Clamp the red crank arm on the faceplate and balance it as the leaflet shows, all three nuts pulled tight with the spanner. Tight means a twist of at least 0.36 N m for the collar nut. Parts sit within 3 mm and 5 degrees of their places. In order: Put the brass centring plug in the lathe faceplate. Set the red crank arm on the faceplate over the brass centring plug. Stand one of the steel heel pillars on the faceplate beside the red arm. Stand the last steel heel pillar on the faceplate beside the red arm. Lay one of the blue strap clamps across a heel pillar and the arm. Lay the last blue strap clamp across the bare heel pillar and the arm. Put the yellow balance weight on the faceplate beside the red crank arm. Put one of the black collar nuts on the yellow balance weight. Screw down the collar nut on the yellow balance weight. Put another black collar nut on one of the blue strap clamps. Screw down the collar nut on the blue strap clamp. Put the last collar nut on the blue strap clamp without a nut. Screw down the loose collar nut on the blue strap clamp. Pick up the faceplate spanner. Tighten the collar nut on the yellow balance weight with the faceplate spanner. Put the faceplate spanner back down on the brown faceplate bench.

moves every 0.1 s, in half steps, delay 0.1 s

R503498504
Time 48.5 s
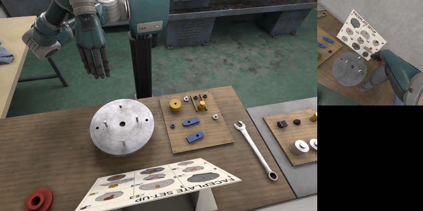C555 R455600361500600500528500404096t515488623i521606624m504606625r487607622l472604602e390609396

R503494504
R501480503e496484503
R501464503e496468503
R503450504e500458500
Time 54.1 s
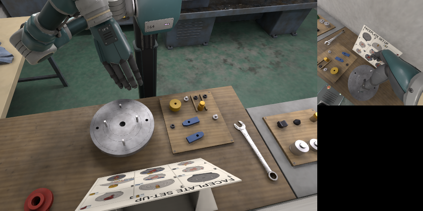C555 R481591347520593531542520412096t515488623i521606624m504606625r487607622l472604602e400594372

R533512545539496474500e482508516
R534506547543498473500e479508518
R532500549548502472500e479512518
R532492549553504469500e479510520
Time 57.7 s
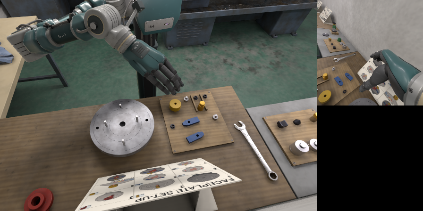C555 R507602345537593502573472438096t515488623i521606624m504606625r487607622l472604602e397597375

R564530534495472519500e563496453
R558526532495472519500e559496459
R551524535495474519500e556494464
R547522534493478519500e551492469
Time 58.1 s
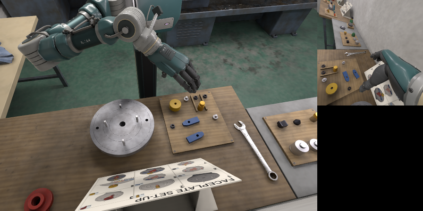C555 R518608351523597505586482453096t515488623i521606624m504606625r487607622l472604602e407596367

R542520533494478517500e547490474
R536516529494480515500
R528516527494482515500
R525514524495484513500
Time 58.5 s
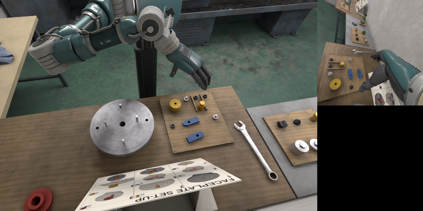C555 R526612357510599503594491468096t515488623i521606624m504606625r487607622l472604602e419593361

R522512522495488511500
R518508519496490509500
R513506515496492507500
R510504511499494504500
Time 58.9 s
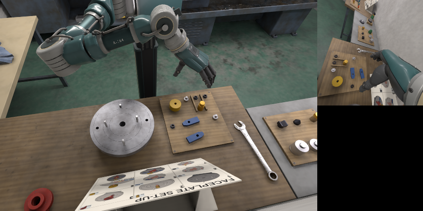C555 R530615361501600500598499478096t515488623i521606624m504606625r487607622l472604602e427592358

R506504508500496502500
hold
hold
hold
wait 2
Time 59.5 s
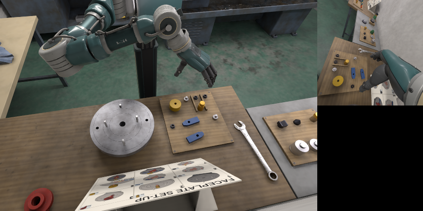C555 R530616362500600500598500480096t515488623i521606624m504606625r487607622l472604602e428592357

R503498505
R503498507
hold
hold
R512512509491498502500e509492498
